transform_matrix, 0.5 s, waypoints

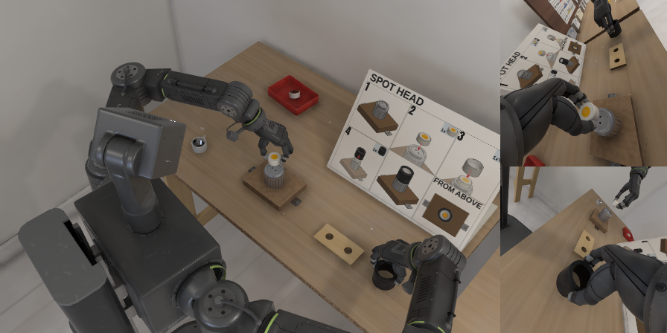R 474 -273 53, 0 0 -100, 0 100 0, 48, tips 13 8 104, 19 70 105, 6 69 105, -8 36 47, -18 35 43. L 464 117 125, 0 0 -100, -64 77 0, 28, tips 12 -17 104, 20 -58 105, 5 -57 105, -8 -36 47, -18 -35 43. Base. Camera -114 -587 1156, 37 53 -76, 78 -62 -5
right matrix: -1.000 -0.001 0.000 0.474 -0.001 1.000 0.002 -0.273 0.000 0.002 -1.000 0.053; gripper: 0.048; thumb: 0.013 0.008 0.104; index: 0.019 0.070 0.105; middle: 0.006 0.069 0.105; ring: -0.008 0.036 0.047; little: -0.018 0.035 0.043
left matrix: -0.766 -0.643 0.003 0.464 -0.643 0.766 -0.003 0.117 0.000 -0.004 -1.000 0.125; gripper: 0.028; thumb: 0.012 -0.017 0.104; index: 0.020 -0.058 0.105; middle: 0.005 -0.057 0.105; ring: -0.008 -0.036 0.047; little: -0.018 -0.035 0.043
base: 0.000 0.000 0.000

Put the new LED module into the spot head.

right gripper: 0.033; thumb: 0.015 0.030 0.101; index: 0.019 0.060 0.105; middle: 0.005 0.057 0.102; ring: -0.009 0.035 0.047; little: -0.018 0.035 0.042
left matrix: -0.765 -0.644 0.001 0.464 -0.644 0.765 0.001 0.121 -0.002 0.000 -1.000 0.105; gripper: 0.013; thumb: 0.014 -0.035 0.100; index: 0.018 -0.047 0.102; middle: 0.005 -0.049 0.103; ring: -0.008 -0.036 0.046
